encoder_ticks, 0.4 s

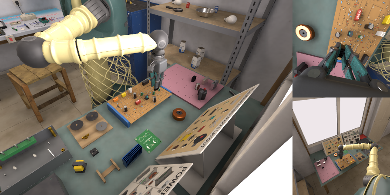R joints 131 90 49 121 90 89 -25, 539 -520 123, 1 0 -100, -84 54 0, 14. Torso joints 579. Base. Camera 644 -1177 629, -18 71 -68, 97 24 0
3541,3068,2600,3429,3073,3063,1759,14,579,0,0,2048

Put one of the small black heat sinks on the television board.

3549,3217,2661,3445,3021,3174,1655,8,582,0,0,2048
